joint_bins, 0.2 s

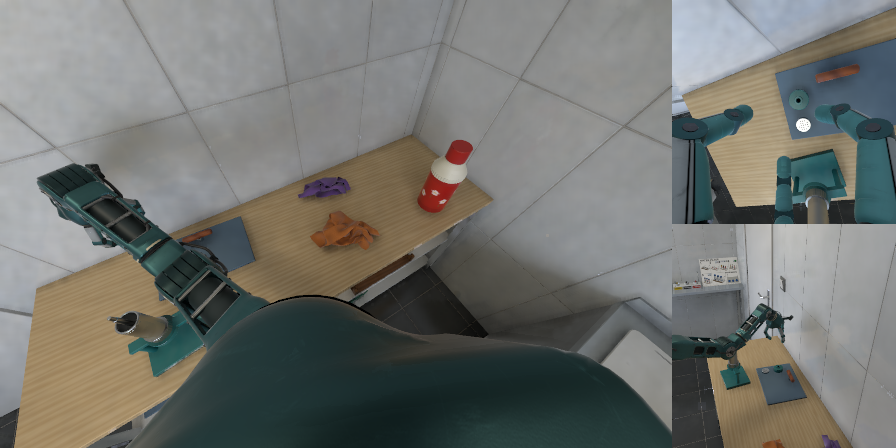R joints -38 56 66 11 -68 165, 597 427 252, 20 17 -97, -58 -77 -25, 77, tips 0 -47 152, 40 23 152, -41 23 152. Torso joints 674. Base. Camera 97 -22 756, 52 -18 -84, -32 -95 0

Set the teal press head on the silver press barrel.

128 128 128 128 128 128 133 128 128 128 128 128 128 128 128 128 112 128 128 128
